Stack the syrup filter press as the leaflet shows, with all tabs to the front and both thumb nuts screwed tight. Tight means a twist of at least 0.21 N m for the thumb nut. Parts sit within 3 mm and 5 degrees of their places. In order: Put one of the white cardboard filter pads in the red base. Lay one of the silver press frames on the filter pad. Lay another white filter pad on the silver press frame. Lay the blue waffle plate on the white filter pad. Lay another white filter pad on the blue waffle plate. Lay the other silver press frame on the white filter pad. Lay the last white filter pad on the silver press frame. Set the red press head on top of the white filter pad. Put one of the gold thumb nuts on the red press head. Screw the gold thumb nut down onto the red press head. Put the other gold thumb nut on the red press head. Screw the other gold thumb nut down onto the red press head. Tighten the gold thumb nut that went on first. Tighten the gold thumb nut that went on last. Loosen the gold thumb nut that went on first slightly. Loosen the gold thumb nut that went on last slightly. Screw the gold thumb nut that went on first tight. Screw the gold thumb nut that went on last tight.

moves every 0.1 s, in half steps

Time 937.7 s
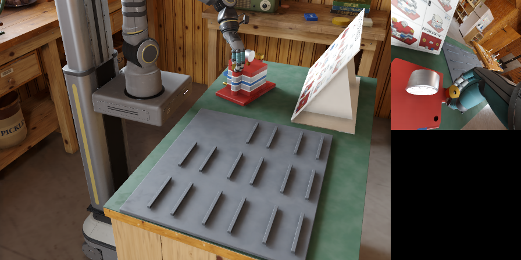C533 R535629548499600501520501402024t512521604i517558605m503558605e451558561

R502498496500566500500t504517495m501497499
R502498496500566500500
R500498496500566500500
R502498496500566500500
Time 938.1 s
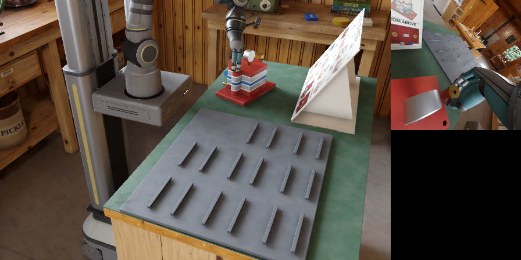C533 R534629548499600501481501402024t512521604i517558605m504558605e461558569

R501498498500566500500
R501498498500566500500
R502498496500566500500
R500498496502564501500e553520534
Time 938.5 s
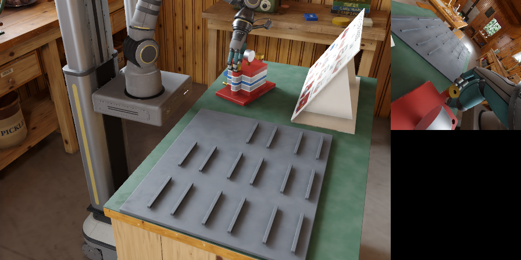C533 R534629548500600501445501417024t512521604i517558605m504558605e470560575

R500498496502564501500
R500496496502564501500
R500496496500566500500
R498498495500566500500
